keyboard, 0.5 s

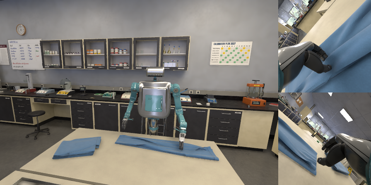R -168 685 1433, -12 76 -63, -13 -65 -75, 32, tips 15 23 124, 21 70 125, 4 70 125. L 423 758 1171, 1 100 0, 26 0 97, 27, tips 15 -25 124, 21 -68 125, 4 -67 125. Base. Camera 778, 0 18 98, 100 -1 0

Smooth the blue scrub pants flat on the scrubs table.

R> x1 L> d2 f1 w4 x16 thumb 1 -7 0 index 0 7 0 middle 0 8 0
